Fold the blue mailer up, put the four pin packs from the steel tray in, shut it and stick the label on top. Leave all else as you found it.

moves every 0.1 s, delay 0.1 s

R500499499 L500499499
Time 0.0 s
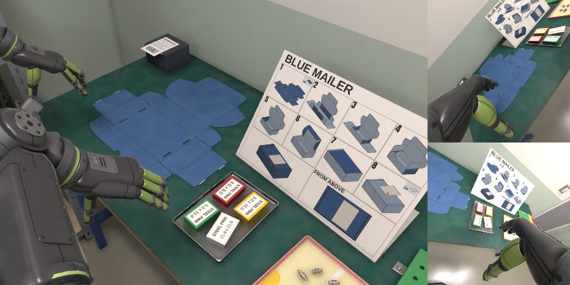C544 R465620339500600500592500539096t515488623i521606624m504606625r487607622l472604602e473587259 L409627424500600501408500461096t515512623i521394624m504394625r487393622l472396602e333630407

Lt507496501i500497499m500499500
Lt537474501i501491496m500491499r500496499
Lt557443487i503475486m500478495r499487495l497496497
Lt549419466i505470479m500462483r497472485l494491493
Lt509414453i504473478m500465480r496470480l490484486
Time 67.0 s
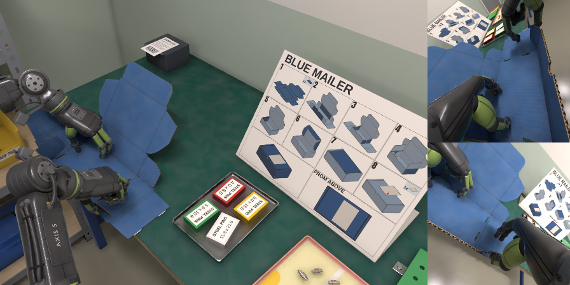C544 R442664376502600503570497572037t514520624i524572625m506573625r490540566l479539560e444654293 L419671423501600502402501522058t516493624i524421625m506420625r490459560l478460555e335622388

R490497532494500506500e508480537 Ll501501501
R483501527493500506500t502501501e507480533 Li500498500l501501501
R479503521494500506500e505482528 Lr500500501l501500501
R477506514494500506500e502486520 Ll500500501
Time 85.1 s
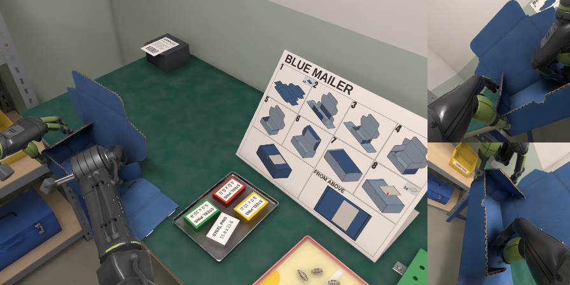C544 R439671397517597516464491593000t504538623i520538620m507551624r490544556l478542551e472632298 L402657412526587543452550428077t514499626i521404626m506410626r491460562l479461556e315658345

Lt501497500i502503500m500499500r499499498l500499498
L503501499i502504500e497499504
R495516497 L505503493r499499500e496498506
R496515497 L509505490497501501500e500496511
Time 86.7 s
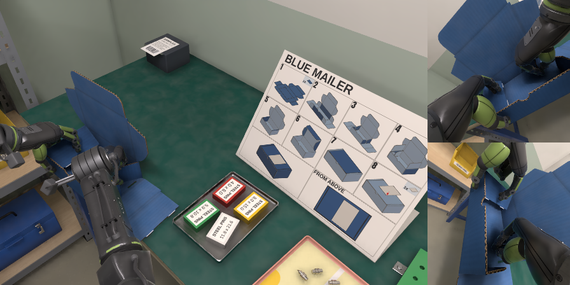C544 R439671397517597516463491593000t505538623i521539621m507551624r490544556l478542551e472632298 L407662407514597519439523424061t516490625i523416626m507413625r490458558l478459553e318651362

Lt500486498i500505499m499510499l500500499
Lt500485498i500505499m499510499r500499499
Lt500490499i500502500m499506500
Lt501494500i500499500m499502500
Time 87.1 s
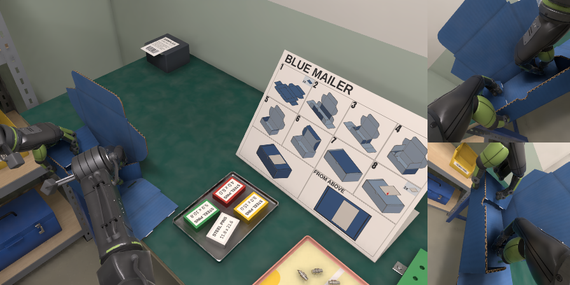C544 R439671397517597516463491593000t505538623i521539621m507551624r490544556l478542551e472632298 L407663407513597518439523424048t514486624i523424625m507422624r490457556l478458551e318651362

Lt501497500i500497500
Lt501498500m500499500r500501501l501500501
L498503506499502504500i500498500r500501502
L496505508498506508500t501499500i500498500m500498501r500502505
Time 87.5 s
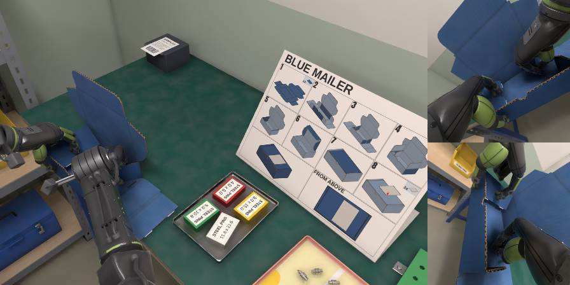C544 R439671397517597516463491593000t505538623i521539621m507551624r490544556l478542551e472632298 L407663407513597518439522424050t514487624i523421625m507423624r490457556l478458551e318651362

L494506510497506511500t499500500m500496501r500501504l500501504
L494506510496503511500t499501500i500497500m499495501r500502507l501502507
L493503508494505507500t499506500i500494500m499489501r500501505
L491500505492510503500t499503500i500498500m499492501r500501503
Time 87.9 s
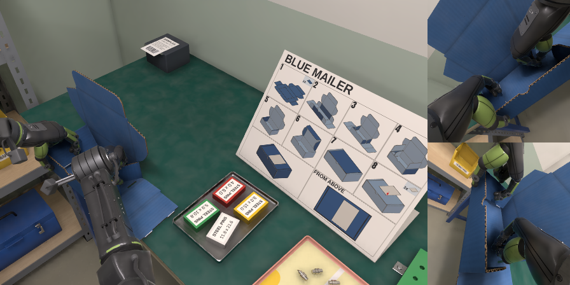C544 R439671397517597516463491593000t505538623i521539621m507551624r490544556l478542551e472632298 L405665410501599514431511428053t516489624i523419625m507421624r490459562l478460556e319648367

L489499505493515501500t499506500i500494501m499487501r500500501
L490499505496518501500t500504500i500495500m499490500r500500501l500500501
L491499507498518501500t500503500m499492500
L493499508499518501500
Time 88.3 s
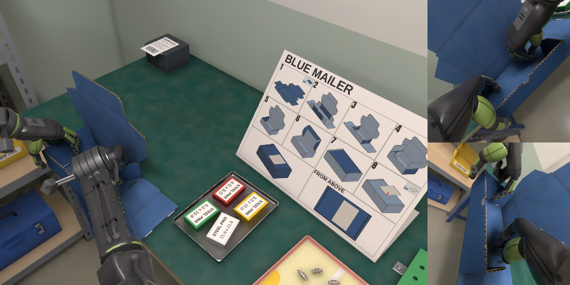C544 R439671397517597516464491593000t505538623i521539621m507551624r490544556l478542551e472632298 L402665410500600505418502443069t515494624i523412626m507408625r490460566l479461559e315644372

L494499508499518500500m499500500
L494499508499519500500t500498500i500503500m499499500
L495500509499519500500m499504500
L498499510500518500500t500496500i500504500m500508500
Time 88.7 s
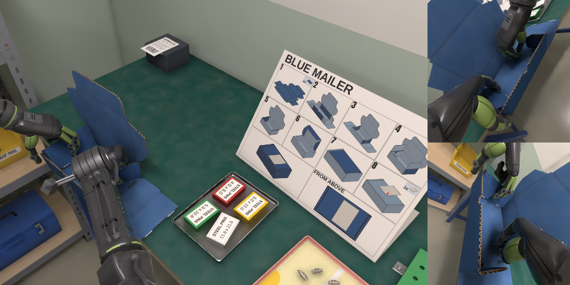C544 R439671397517597516464491593000t505538623i521539621m507551624r490544556l478542551e472632298 L399665413500600503405501468072t515495624i523412625m507404625r490460566l479461560e311640376

L500499510500518500500t500498500i500502500m500502500
L501499511499518500500t500494500i500503500m500502500r500500498l500500498
L502499511499518500500r500500497
L505499510500519500500t500493500i500505500m499504500r500500497l500500497
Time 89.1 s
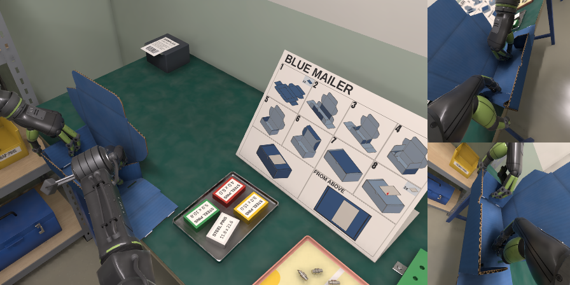C544 R439671397517597516464491593000t505538623i521539621m507551624r490544556l478542551e472632298 L399665416500600503400501495065t515491624i523415625m507407625r490460566l479461559e313635381

L506499509500519501500t500494500i500505500m499505500r500500497
L507499508499518501500t500495499i500505500m499505500l500500498
L507500507499518500500t500495499i500504500m500505500r500499498l500499498
L508500506499518500500t500496500i500505500m500505500
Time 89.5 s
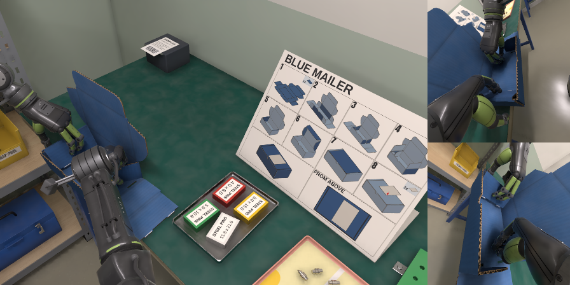C544 R439671397517597516464491593000t505538623i521539621m507551624r490544556l478542551e472632298 L402665420500600501404500527051t515483624i523421625m506412625r490460562l478460556e322628386

L508500505500518500500t500496500i500505500m500505500r500499498
L507500505500518500500t500496500i500505500m500504500r500499499
L505499503500513501500t500496500i500505500m500504500
Lt500496500i499505500m500504500
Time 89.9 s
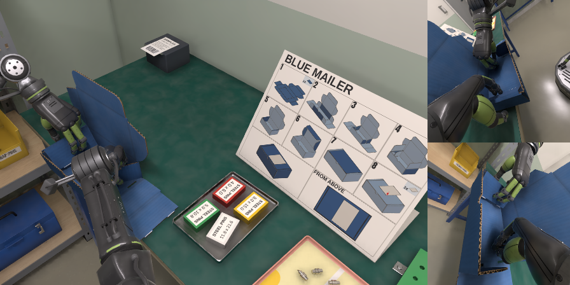C544 R439671397517597516464491593000t505538623i521539621m507551624r490544556l478542551e472632298 L405665422501600501413500549042t515478624i524425625m506418625r490459560l478460555e330624388

L500500500500501500500t500496500i499505500
Lt500496499i499506499m500504499
Lt500496499i500506499
Li500506499m500503500
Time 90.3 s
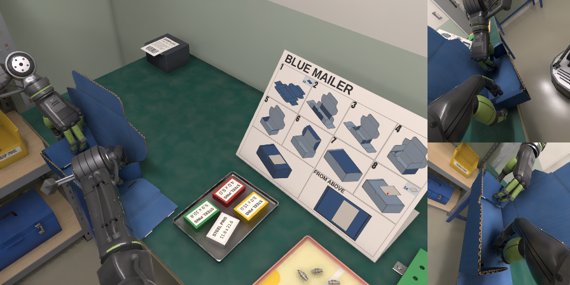C544 R439671397517597516464491593000t505538623i521539621m507551624r490544556l478542551e472632298 L406664422500600500415500553034t515474624i523428626m506422625r490458560l478460555e332622389

hold
Lt500499500i499506499m500502500
L500500502500501500500t500498500r500500501
L502500504500506500500l501501501
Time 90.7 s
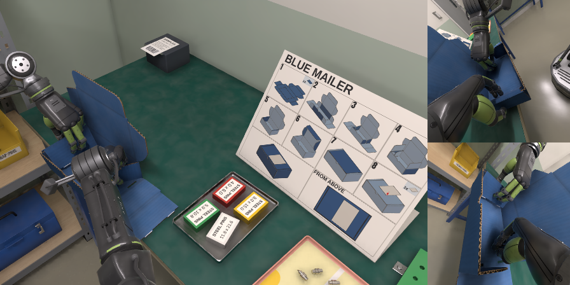C544 R439671397517597516464491593000t505538623i521539621m507551624r490544556l478542551e472632298 L406665422500600501415500553029t515471623i524430625m506425625r490458560l478460555e332622389

L503500506500509500500i500506499m500501500r500501502
Lt500499500m500501500l500500501
Lt500499500m500502500l500500501
Li499505499
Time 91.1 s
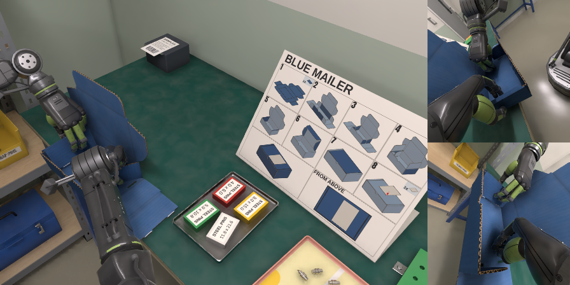C544 R439671397517597516464491593000t505538623i521539621m507551624r490544556l478542551e472632298 L407665423500600500420500560026t516469623i524431625m506426624r490459562l479460556e337619389

L500500501500500501500t500499500
Lt500499500i499506499
Lt500499500m500501500
Lt500499500
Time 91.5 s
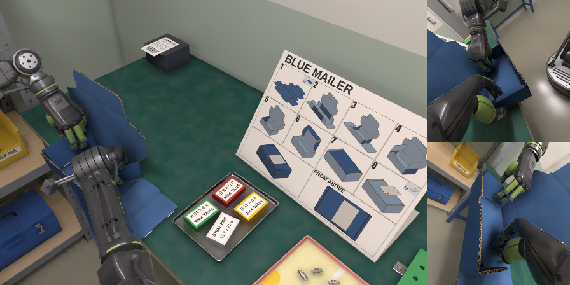C544 R439671397517597516464491593000t505538623i521539621m507551625r490544556l478542551e472632298 L407665424500600500420500560023t516468623i524432625m506428624r490459562l479460556e337618389

Lt500499500i499506499m500501500
Lt500499500m500501500
Lt500499500
Lt500497499i499506499m500501500
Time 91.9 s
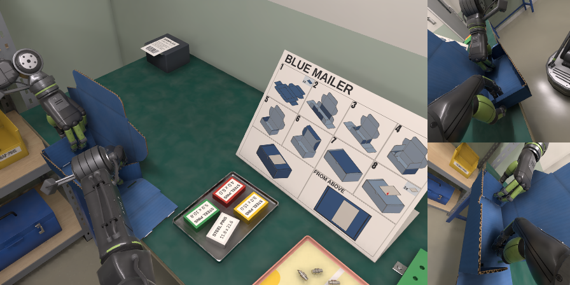C544 R439671397517597516464491593000t505538623i521539621m507551625r490544556l478542551e472632298 L407665424500600500420500560021t516467623i524433625m506429624r490459562l479460556e337618389

Lt500496499i499507499m500502500
Lt500495499m500503500
Lt500494498i499508498l500500499
Lt500493498i499509498m500503499r500500499
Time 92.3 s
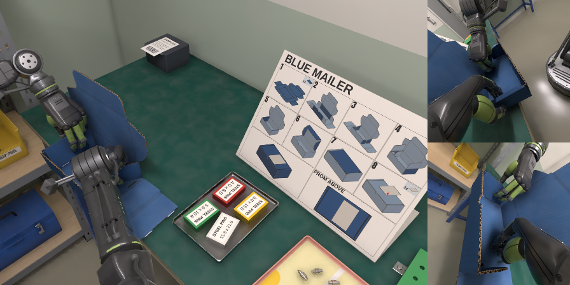C544 R439671397517597516464491593000t505538623i521539621m507551625r490544556l478542551e472632298 L407665424500600500420500560018t516466623i524435626m506431624r490459562l479460556e337618389

Lt500492498i499509498m500503499
L500499500t501491498i499509498m500503499
Lt501490497m500503500r500499499
Lt501488496i499509497m500503499l500499499
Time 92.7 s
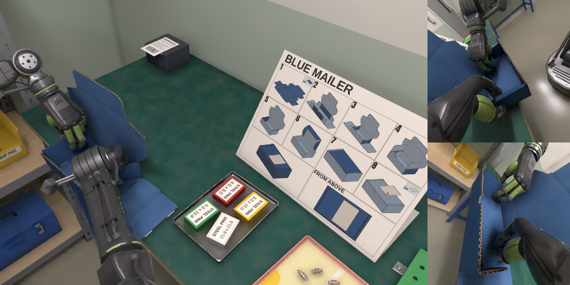C544 R439671397517597516464491593000t505538623i521539621m507551625r490544556l478542551e472632298 L407665424500600501420499560012t516464623i524438625m506435623r490459561l478460555e337618389

Lt501487495i498509497m500504499
Lt501486495i498509497
Lt501485495m500503500r499500499
Lt502485494i499508497m500503499l501500499
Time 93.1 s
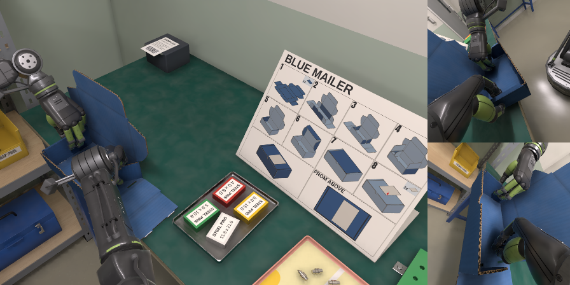C544 R439671397517597516464491593000t505538623i521539621m507551625r490544556l478542551e472632298 L406665424500600501420499560006t516461622i523442625m506439622r490459561l478459555e337618389

Lt502484494i499509497m500503499
Lt502482493i499510497m500504499r500500499
Lt502481493i498511497m499505499
Lt502480492i498512496m499506498r500499499l500500499
Lt502478490i498513495m500507497
Lt503476490i498514495m500508497r500499499
Lt503475489
Lt503474488i497515494m499508496r500500499l500499499
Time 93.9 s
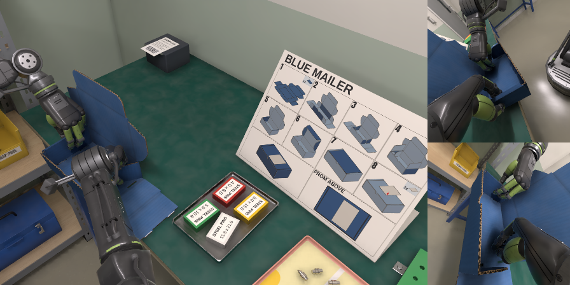C544 R439671397517597516464491593000t505538623i521539621m507551625r490544556l478542551e472632298 L406665424500600500420499560004t516461623i524443625m506441623r490458558l478459553e337618389

Lt503473487
R499515495t510518494m499493496 Lt503472486i497516493m500509495r500500499
R499511495t504507499m499497499r500500501
R499507495t500499500i500501500m500501500 Lt504470485m499510495
R499506495t500497500i501503500m500503500 Lt504469484i495517493r500499499
R499504496t501495500i501505501m501504500
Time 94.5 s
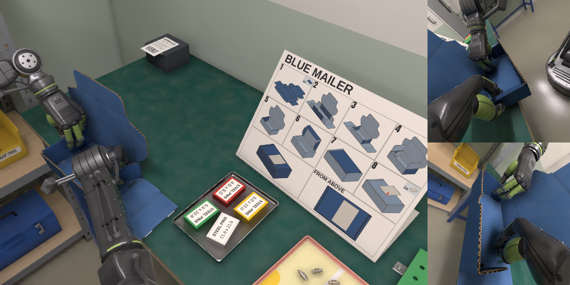C544 R439671397516597515464491593000t504538623i521539621m507552625r490544556l478542551e472632298 L406665424500600500420500560003t516461623i526443625m506441623r490458557l478459552e337618389

R499492496t507484501i503521504m500515500r500497503l500499501 Lt504468482i495517492m500511494l500500499
R498477495t511479501i504530505m500519500r500497508l501498505
R493461497t510485500i501521502m499514500r500499504l501498504
R485455498501501501500t505497501i500512501r500498504l500500504
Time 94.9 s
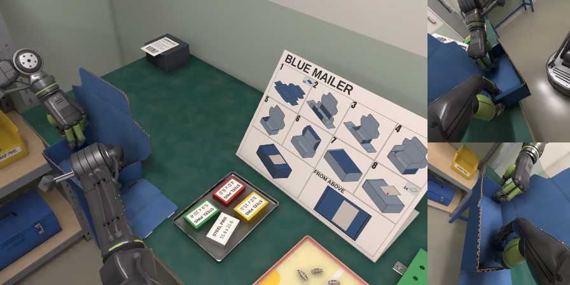C544 R439667395515598514464492593024t509523624i524558624m507566625r490541560l478541552e473630297 L407665424500600500420500560003t515460623i523442625m506441623r490457557l478459551e337618389

R475462501504505502500t502504501r500499503l500499504 L499499500500501500500
R468474505508510504500t501509501i500498501m500496501r500499504l501499504 L499500502500502500500
R464483509510513506500t501508500l501499503 L500500504500504500500t505470484i497519492m499512494r500500499
R464487512510514506500t500511500i500495500m500492500 L500500506500505500500
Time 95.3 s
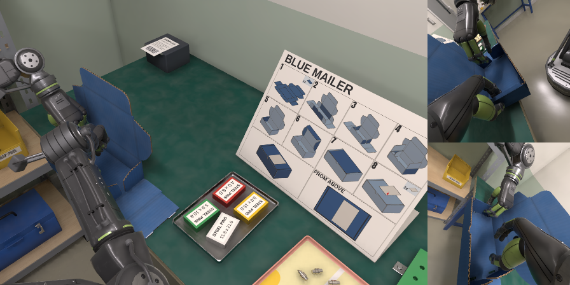C544 R429652396512597520472484595033t515522625i524569625m506571625r490540565l478539558e471630302 L407665424500600500421500561003t515459622i523442625m506441623r490457557l478459551e338618389

R464491515510513505500t500505500i500494500 L500500506500505500500
R465494518510513505500t500504500i500494500m500494500e466517518 L500499506500504500500
R466498520511514506500t500504500i500494500m500495500e463516517 L500499505501503500500
R467502521511514506500t500505500i500494500m500495500 L500499502501503500500
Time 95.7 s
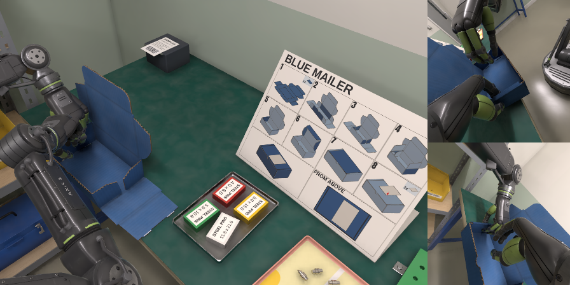C544 R414647403509594532493469595017t515530625i524562626m507563625r490540566l479539559e458638310 L407665427500600499425500567003t515459622i520442626m506441623r490457556l478459551e344612390

R468505523510513505500t500505500i500494500m500494500 L499499500
R471506524510513505500t500505500i500494500m500495500
R481504515507508503500t500505500i500494500m500494500
Rt500505500m500494500
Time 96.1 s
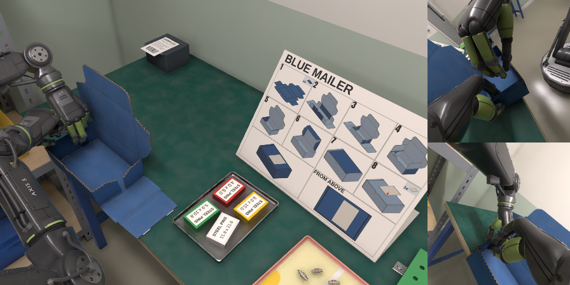C544 R401649414509590544515455588004t515536625i524555626m507556626r490540566l479539559e440644316 L408665428500600500427500569003t515459622i520441626m506441623r490457556l478459551e346609390

Rt500505500
Rt500507498i499496498m499497498
Rt501510496i499495497m499496497r500500498l500501498 Lt504470484i500521491
Rt501516494i498493497m499493496r500500497l500500497
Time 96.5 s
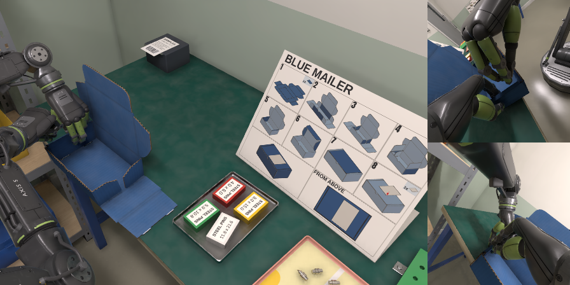C544 R399650415509588546517453587000t515541625i524551626m506551626r490540566l479539559e437645316 L407665428500600500427500569003t515459623i520441626m506441623r490457556l478459551e346610390

Rt503522490i497489495m499489494r500500497l501500497 Li498520491
R500499499m499490495r500500497l501501498 Lt502470484i494517493
Rr500500497l501501498
R501506498500499500500i496490496r500500497l500500498 L500502498
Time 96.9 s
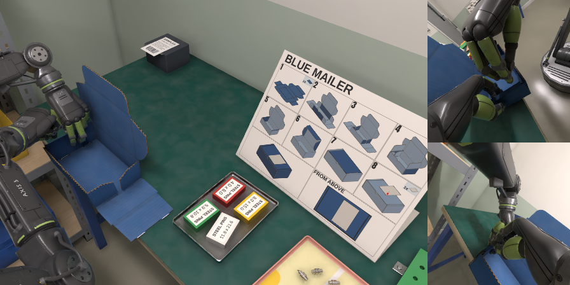C544 R399650415509588546517453587000t515547623i525550625m504547623r490540563l479539556e438645316 L407665428500600500427500568003t516460623i525442626m506441623r490457556l478459551e346610390

R502514497500496500500t502517492r500500497l500500498 L500506499i498519492
R502518497r500500497l500500498 L500509499
R501517499l500501498 L500513499
R500516500r500501498l500501498e502503495 L499516499t504469483i496519491m500511495
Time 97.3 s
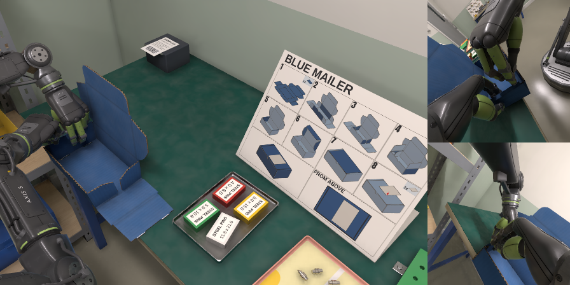C544 R399654414508588546514453587000t515548622i525550625m504546623r490540559l479540553e439646313 L408665428501600500427500569003t516460623i524442626m506441622r490457556l478459551e348609390

R500520500t502511495m501496498 L499520498
R501522500498500500500t501506498i496491497m502499500r499502499l500501500 L499520498
Rt500501500i497494498m502501501r499501501l500500501
Rr500500503l500499502
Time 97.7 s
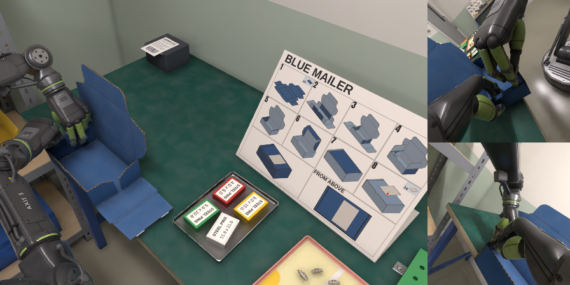C544 R399656414506587549514450586000t516547623i525552626m505546623r490542557l478541552e439647312 L408666428501600501427500568003t516462623i526445624m507443621r490457556l478459551e350607389

Rl501499503
Rr500500503
L498517499
Rl500500501
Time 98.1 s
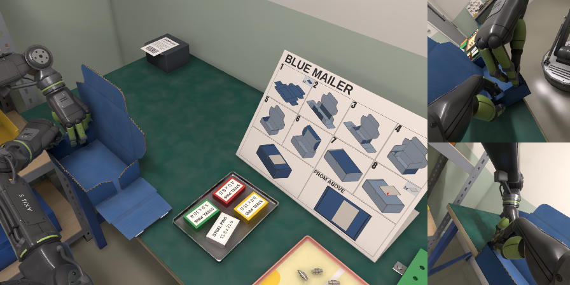C544 R399656414506587550514450586000t516546623i525551626m506546624r490541560l479540555e439647312 L408666428501600501427500568003t516462623i526445624m507443621r490457556l478459551e350607389

hold
hold
hold
hold
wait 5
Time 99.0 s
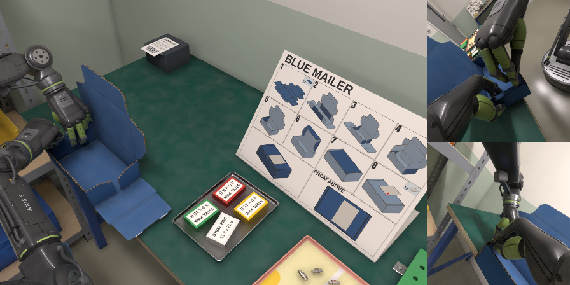C544 R399656414506587550514450586000t516546623i525551626m506546624r490541561l479540556e439647312 L408666428501600501427500568003t516462623i526445624m507443621r490457556l478459551e350607389

hold
hold
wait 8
R502503502 L498509500499498501500t502481492i496509497m499505498
R503486501496502499500 L497502500499497501500t500498500i500501500m500501500
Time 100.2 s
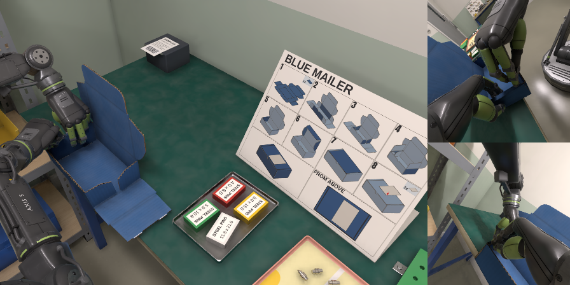C544 R399656414506587550514450586000t516546623i525551626m506546624r490541561l479540556e439647312 L408666428501600501427500568003t516462623i526445624m507443621r490457556l478459551e350607389

R506472493 L497499500499498501500t500502500i501498500m500499500
R511464481t499500500i499500500m500503501r500499501l500499501e514494500 L497496499t500501500i501500500
R521475468499504500500t499497500i499501499m500505501e520498488 L498489497t500502499i500498499m500499499
R529489460498508501500t499494501i499503500m500507502r500499503l501499502e519504477 L499480496t500500499i500500499
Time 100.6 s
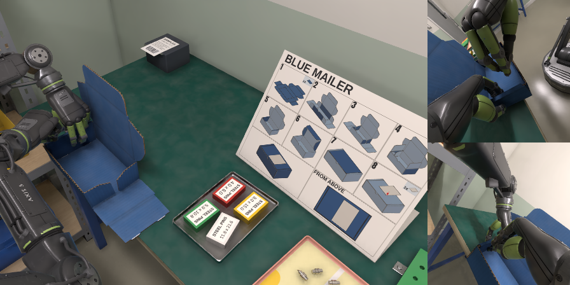C544 R402647411508588546515453587000t516546623i524551626m506546624r490541562l479540556e442645313 L408666429500600499425500566008t516465624i527443625m507441622r490457556l478459551e346611390

R534499458498510501500t499485501i500507499m501514501r500499503l501499502e519507470 L499468496t500514500i500486500m500486502r500501502l500501501
R537502460498510500500t499492501i500505499m501509502r500500502l500500502 L500463493500499500500t500512501i498490501m500488503r500504504l501503503
R538505462497510500500t500485501i500515499m500515501r500500502 L509474486500493500500t500519501i498481501m499479503r500502506l501502505
R540507464497510501500t500496500i500507500m500505500l500500501 L519492479500487500500t499506501i498493501m499493502r500501504
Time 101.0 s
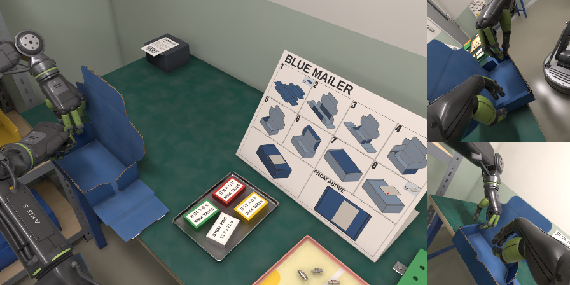C544 R416645394512589543526455585006t515535624i524555625m506558625r490540565l479539558e450648302 L407654427500600500425500566028t516475624i527433625m507430623r490459558l478460552e341610392

R541510465498510501500t500487500i500514500m500513500e522499462 L523506476500484500500t499514500i498485500m499485501
R541512466498510501500t500496500i500504500m500504500e522495461 L522514478500483500500t500504500i499496500m500497500r500500502l500500502e494521492
R541514468497510501500t500488500i500512500m500512500e520494461 L518522482500483500500t500512500i499488500m500489500r500500502l501501502
R541516472497510500500t500496500i500504500m500503500e517492462 L513527487500484499500m500495500r500500502l501500502
